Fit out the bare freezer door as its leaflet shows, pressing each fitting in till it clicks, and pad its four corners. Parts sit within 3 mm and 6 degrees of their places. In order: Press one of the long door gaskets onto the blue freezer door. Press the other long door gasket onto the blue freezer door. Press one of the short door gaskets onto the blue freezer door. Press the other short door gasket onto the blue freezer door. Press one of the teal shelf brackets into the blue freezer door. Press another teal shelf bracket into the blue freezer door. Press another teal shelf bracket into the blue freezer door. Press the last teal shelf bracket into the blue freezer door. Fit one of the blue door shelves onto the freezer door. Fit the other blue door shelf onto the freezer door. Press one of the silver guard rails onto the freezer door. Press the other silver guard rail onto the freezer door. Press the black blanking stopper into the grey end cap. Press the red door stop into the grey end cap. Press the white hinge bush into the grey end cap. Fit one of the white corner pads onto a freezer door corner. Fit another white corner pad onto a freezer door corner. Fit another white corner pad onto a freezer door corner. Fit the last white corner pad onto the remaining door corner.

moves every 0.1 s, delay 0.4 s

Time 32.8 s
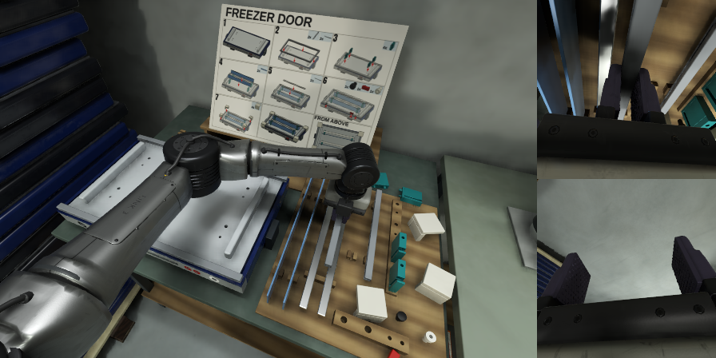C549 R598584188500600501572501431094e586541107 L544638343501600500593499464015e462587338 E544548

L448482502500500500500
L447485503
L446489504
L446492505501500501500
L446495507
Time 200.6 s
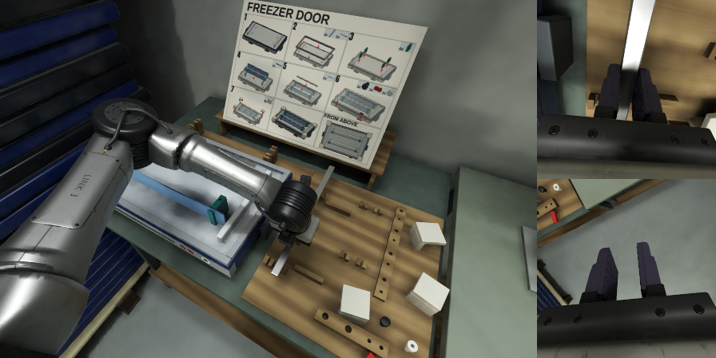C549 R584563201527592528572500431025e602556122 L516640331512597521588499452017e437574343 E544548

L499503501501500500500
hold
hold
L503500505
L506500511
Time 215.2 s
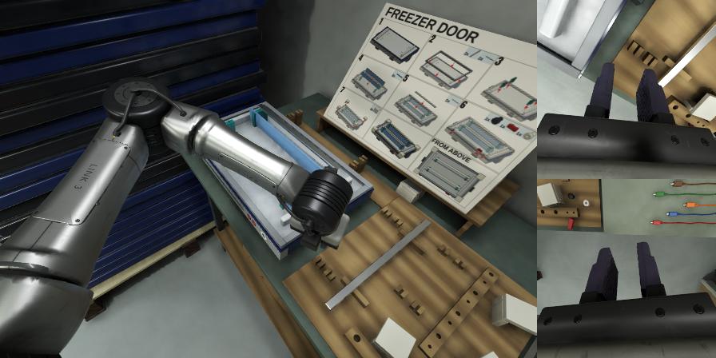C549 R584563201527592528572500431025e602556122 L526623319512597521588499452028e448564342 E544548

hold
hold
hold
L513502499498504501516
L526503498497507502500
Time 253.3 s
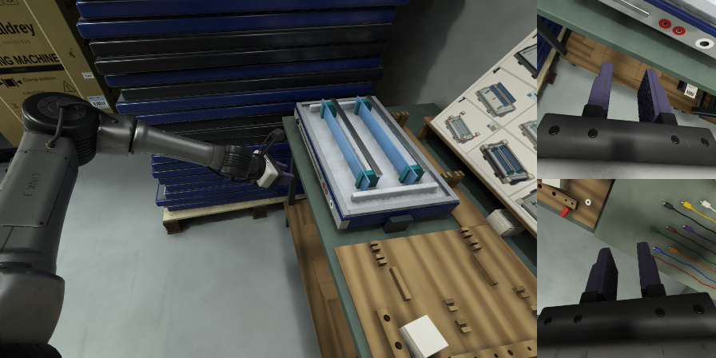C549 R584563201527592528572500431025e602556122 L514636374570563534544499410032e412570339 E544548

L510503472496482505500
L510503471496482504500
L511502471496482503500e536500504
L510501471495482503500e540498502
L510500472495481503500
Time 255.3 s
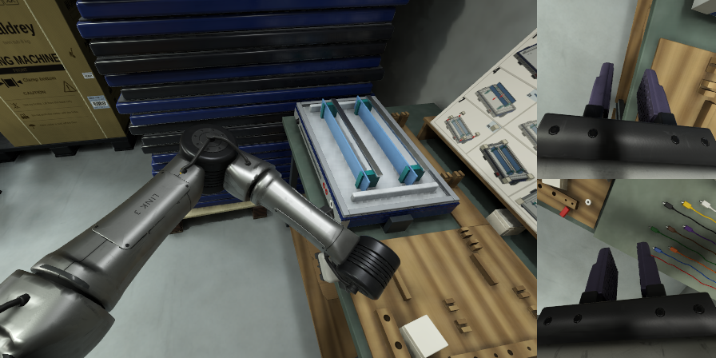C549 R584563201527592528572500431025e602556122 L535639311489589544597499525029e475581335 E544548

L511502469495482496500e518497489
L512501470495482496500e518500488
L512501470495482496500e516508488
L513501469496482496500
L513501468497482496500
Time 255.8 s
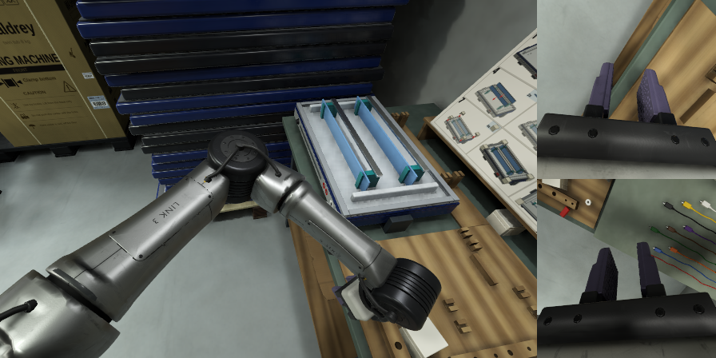C549 R584563201527592528572500431025e602557122 L541641294479593531582500557029e488580328 E544548

L513501469497482495500
L512501470497482495500
L511501472497482495500
L510501474497483495500
L509502480498485495500
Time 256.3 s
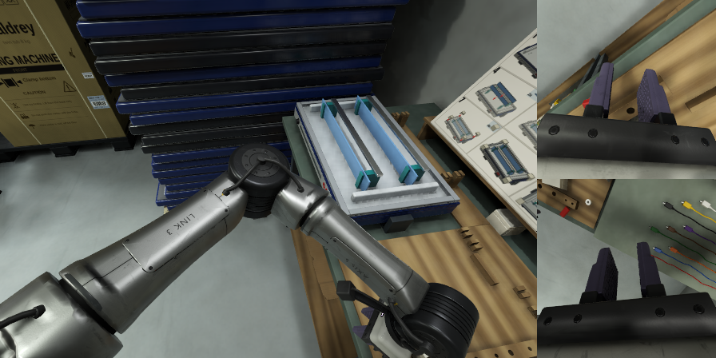C549 R584563201527592528572500431025e602556122 L548640277478596516558499581029e496583321 E544548

L507503485499488496500
L505509489500493498500
L504514490
L503511493
hold
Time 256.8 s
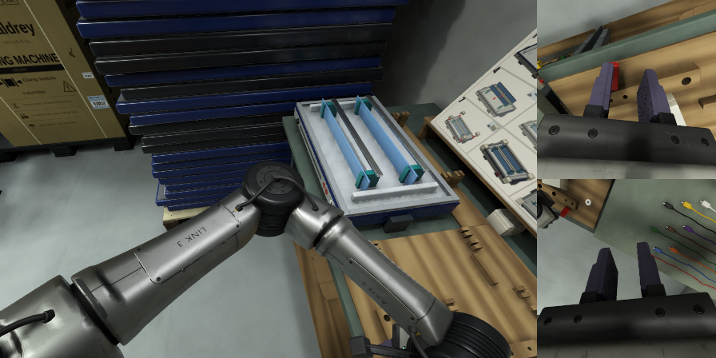C549 R584563201527592528572500431025e602556122 L554641263484599505529500596029e502587316 E544548

hold
hold
hold
hold
L500506501
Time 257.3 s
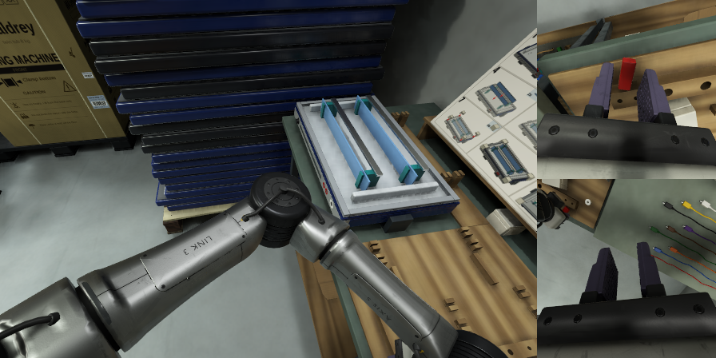C549 R584563201527592528572500431025e602556122 L556646259485599504523499597029e504590313 E544548

L500511501499499500500
L500513501
L501511501
L501506500
L500502500
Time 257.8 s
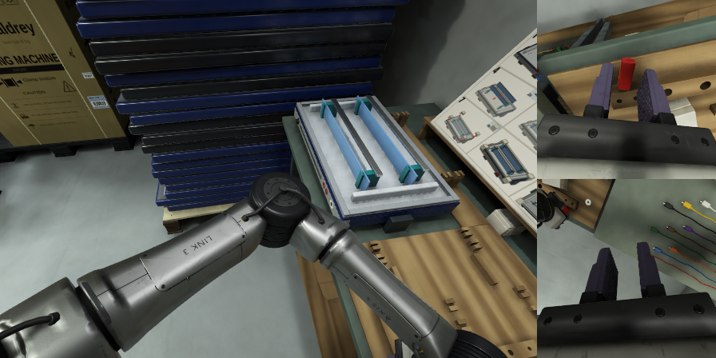C549 R584563201527592528572500431025e602556122 L556646259485599504524499597029e504591313 E544548

hold
L500500500500500500470
hold
hold
L500500500
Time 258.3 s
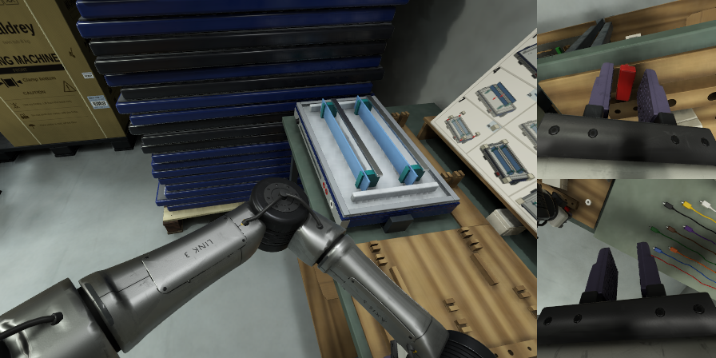C549 R584563201527592528572500431025e602556122 L556651259485599503523500597029e503594313 E544548

hold
hold
hold
hold
hold
L500497500
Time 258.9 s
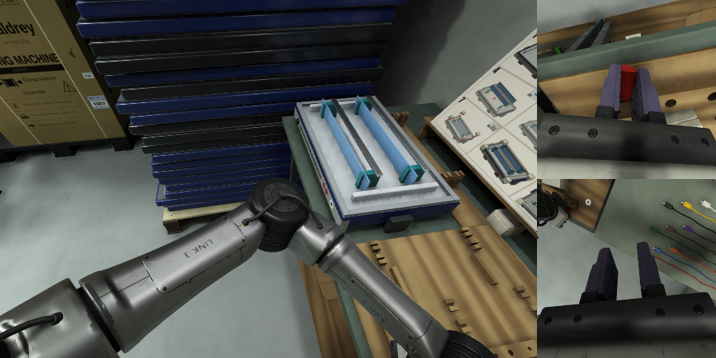C549 R584563201527592528572500431025e602556122 L556651259485599503523500597015e503594313 E544548

L500493500
L500489500
L500489500
L500493500
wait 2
L500491503499502496500
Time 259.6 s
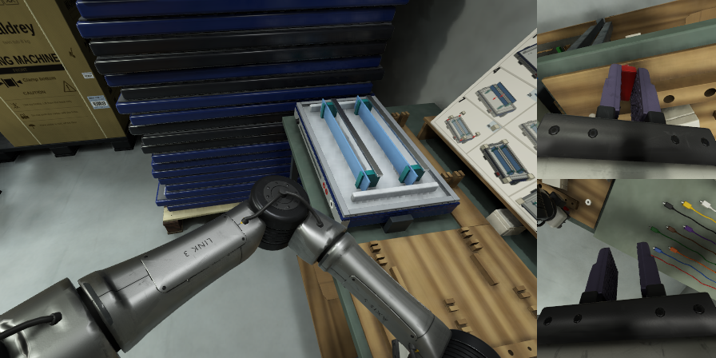C549 R584563201527592528572500431025e602556122 L556648259485599503523500597015e503592313 E544548

L501482506497505492500
L501474510495508490500
L501472511494509489500
L502472510494509488500
L502475510494508488500
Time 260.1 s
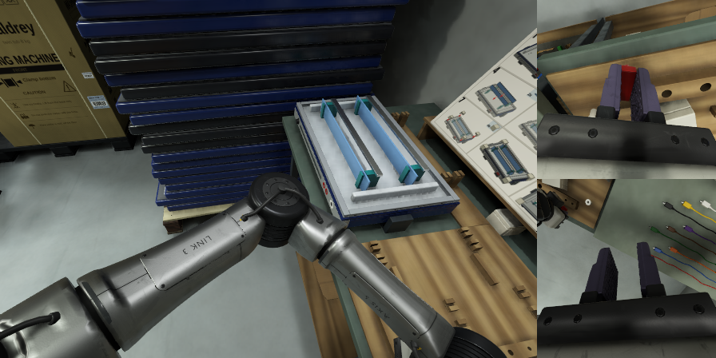C549 R584563201527592528572500431025e602556122 L556645259487599503524500597015e503590314 E544548

L501478510495507489500
L501480511495507490500
L501480513495507488500
L501480515494508487500
L500481516495508486500
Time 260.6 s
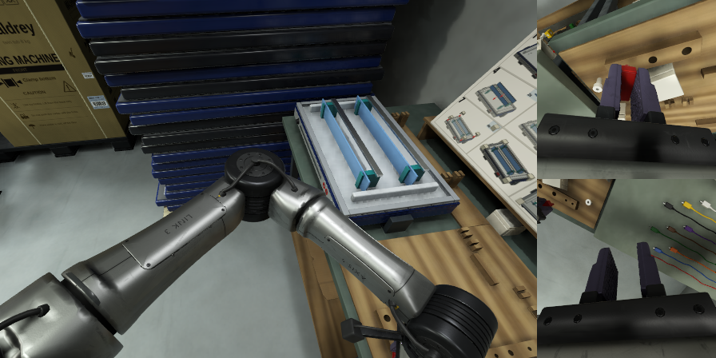C549 R584563201527592528572500431025e602556122 L557631265508599493539503592015e493585324 E544548

L500481517495507486500
L500482518495507485500
L500483520496507484500
L499484522497507483500
L499484522498506483500
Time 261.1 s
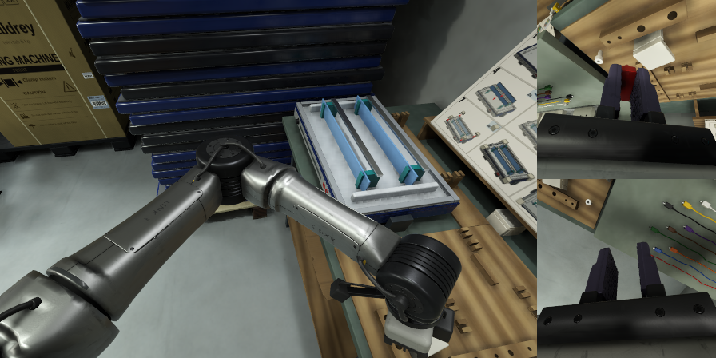C549 R584563201527592528572500431025e602556122 L557620272529594481552501585015e481584332 E544548

L499486523499505483500
L499487525500505482500
L498489526501504482500
L497490527502503482500
L497492528504503482500
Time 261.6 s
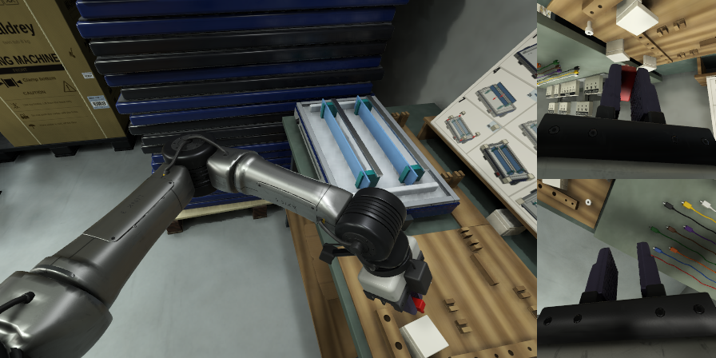C549 R584563201527592528572500431025e602556122 L557612282550582471561491579015e464588338 E544548

L497494530505502482500
L496496532506501482500
L495498533507500482500e470507499
L494500533508499483500
L493502534509498484500
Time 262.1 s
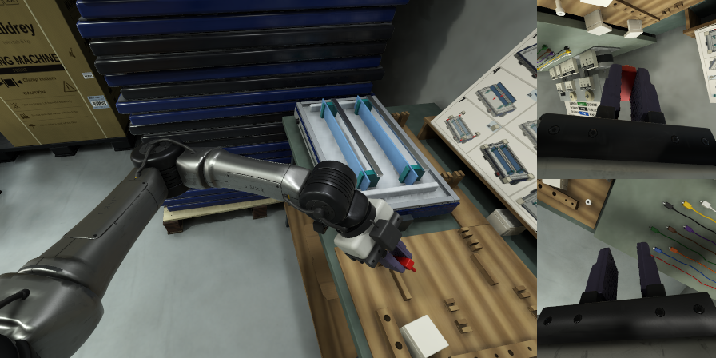C549 R584563201527592528572500431025e602556122 L556605297573560468560467573015e447593340 E544548

L492504534510497485500
L491506534511496485500
L490509535512495486500
L490511536513494488500
L489513535513493489500
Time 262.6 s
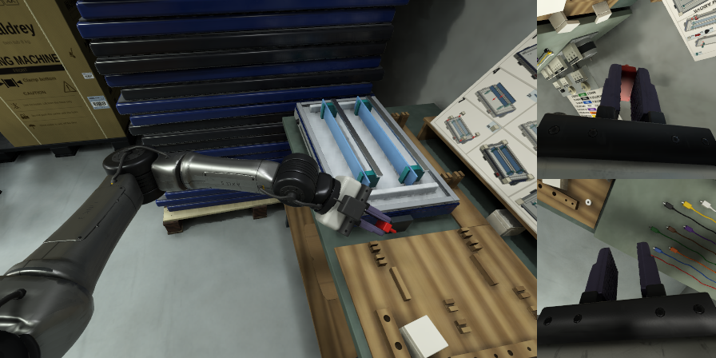C549 R584563201527592528572500431025e602557122 L553605315589538475544440566015e432597339 E544548

L488515535514493489500
L487518535515492491500
L487520534515491492500
L487523533515491494500
L486525533515491495500
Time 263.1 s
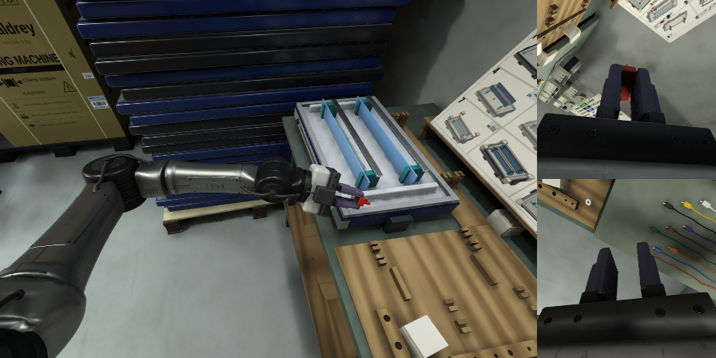C549 R584563201527592528572500431025e602557121 L548610334598519490521418553015e421601337 E544548

L486528532514490496500
L486531531514490497500e496530486
L487536527513490499500e498530485
L488539524512490501500
L490536521510491502500
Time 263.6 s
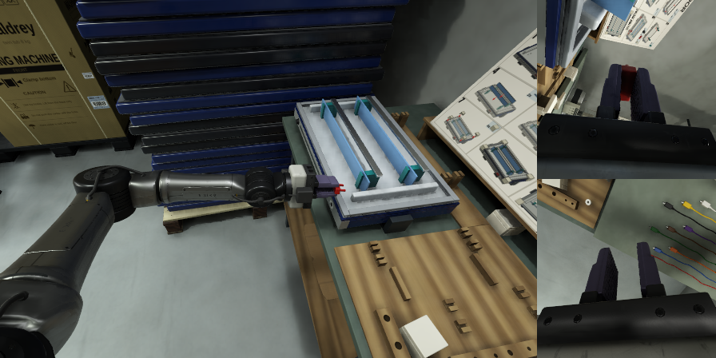C549 R584563201527592528572500431025e602557122 L541621352600505509502404529015e415607334 E544548

L493530517508492502500
L499521513506495501500
L504515509503497501500
L504507505
L501503502
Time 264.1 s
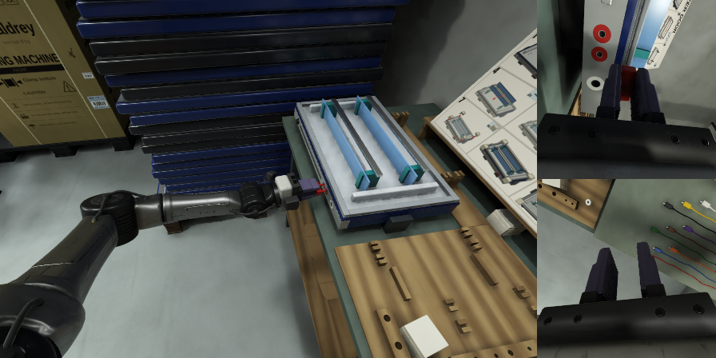C549 R584563201527592528572500431025e602556122 L534640366596500526498400506015e415620327 E544548

hold
hold
L504499501
L507499502
L506500502
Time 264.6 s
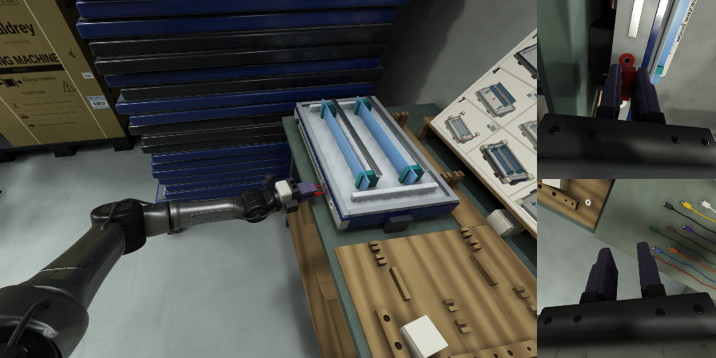C549 R584563201527592528572500431025e602556122 L534647370595500531499400500015e418624325 E544548

L504500501
L504500501
L505500501
L504500501
L502500501
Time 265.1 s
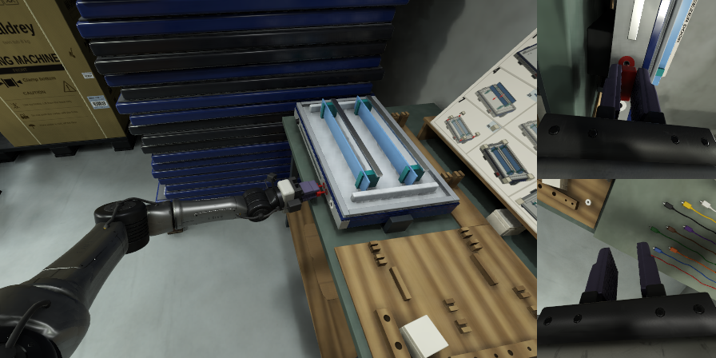C549 R584563201527592528572500431025e602556122 L536646371595500531499400500015e420624326 E544548

L501501500
hold
L501500499
hold
L501499499
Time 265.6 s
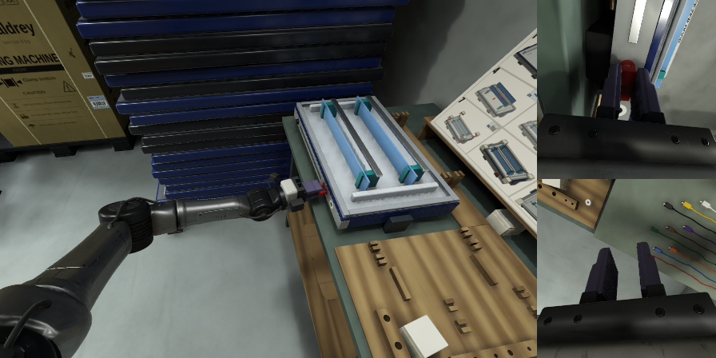C549 R584563201527592528572500431025e602556122 L538646372595500531499400500015e422624326 E544548

L501499500
L502499500
L502500500
hold
L501500500
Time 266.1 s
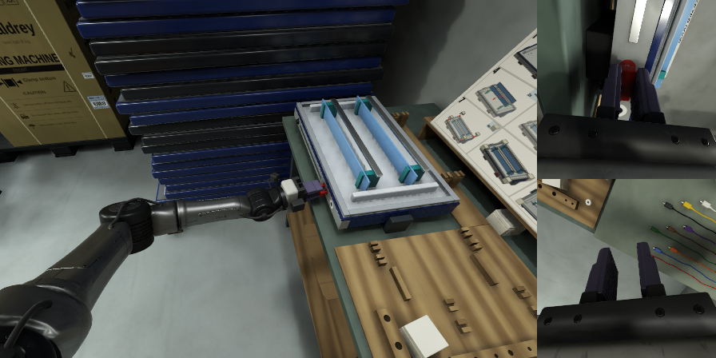C549 R584563201527592528572500431025e602556122 L539646371595500531500400500015e422625326 E544548

hold
hold
L502500500
L504500501
L505500501
L505500501
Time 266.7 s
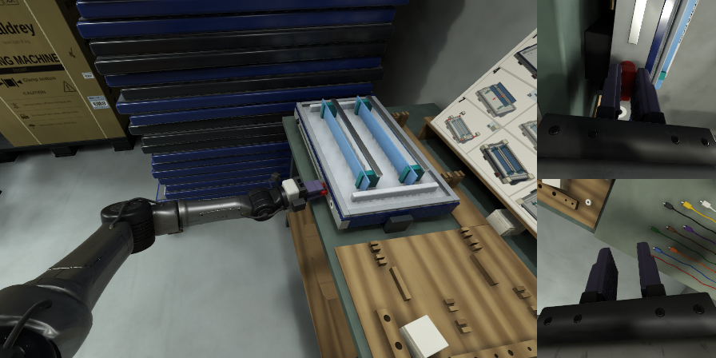C549 R584563201527592528572500431025e602556122 L539646372595500531499400500015e423625326 E544548

L505500501
L506500501
L506500501500499500500
hold
hold
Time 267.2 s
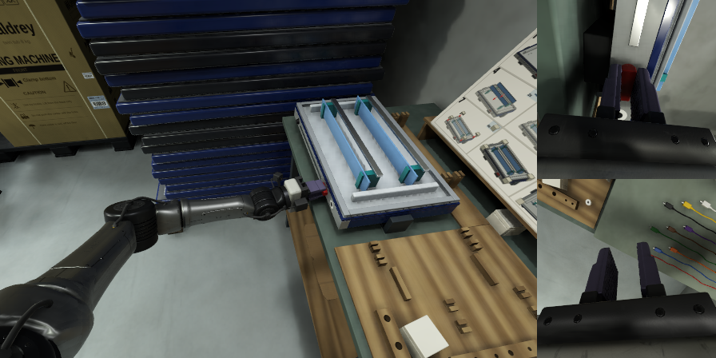C549 R584563201527592528572500431025e602556122 L541647372595499531499400500015e425624326 E544548

L502500500
L499500500500500500500
L499500499
hold
hold
hold
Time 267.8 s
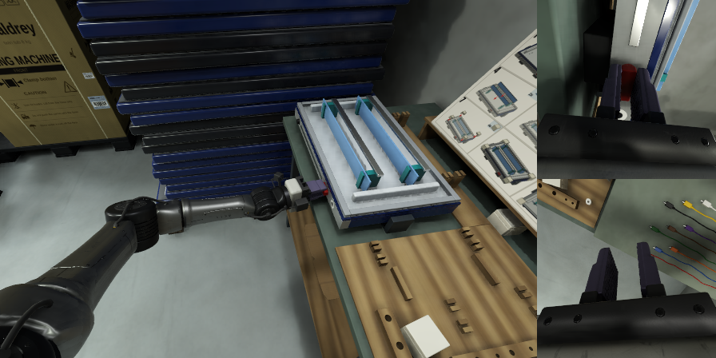C549 R584563201527592528572500431025e602556122 L541646372595499531499400500015e425624326 E544548

L499500499500500500514
L499500499500500500510
hold
hold
hold
hold
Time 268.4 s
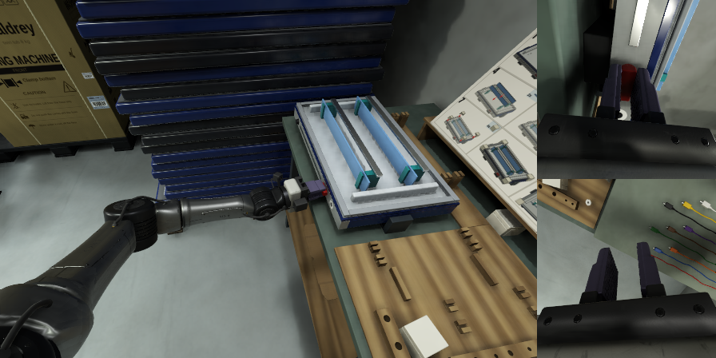C549 R584563201527592528572500431025e602556122 L541647372595499531499400500015e424624327 E544548

hold
hold
L492495499
L486489498
L487480498
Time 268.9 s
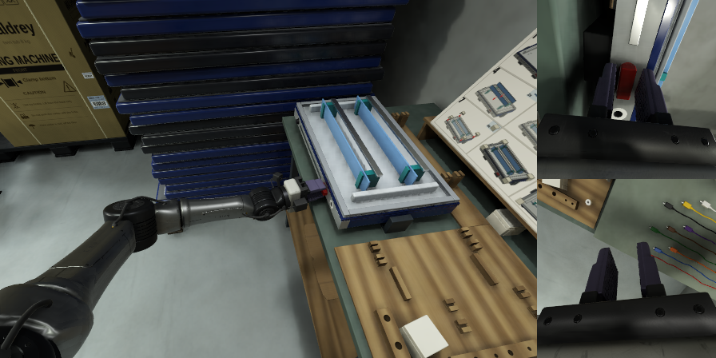C549 R584563201527592528572500431025e602556122 L541646372595499531499400500025e424624327 E544548

L493470499
L499462500
L501454500
L501449499
L499449498
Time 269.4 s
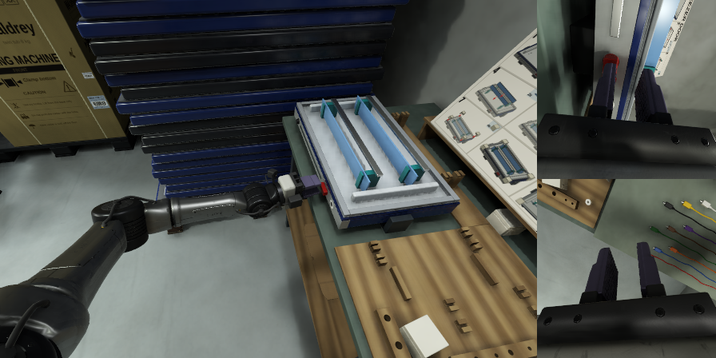C549 R584563201527592528572500431025e602556122 L536640371595499531499400500025e419623326 E544548

L497452493
L494458487
L488471476
L483484467
L482494464
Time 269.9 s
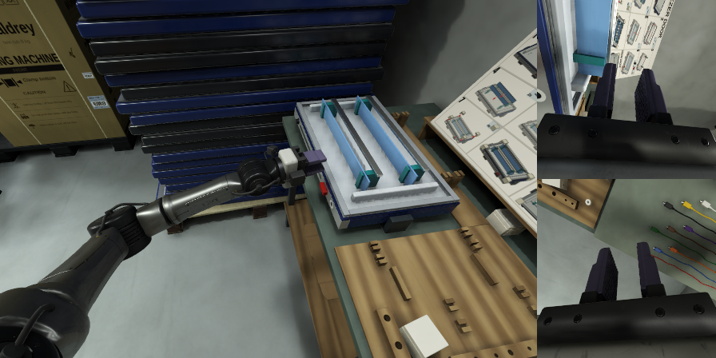C549 R584563201527592528572500431025e602556122 L536615370595500531499400500025e418627323 E544548

L484499468
L491500482
L498500494
hold
hold
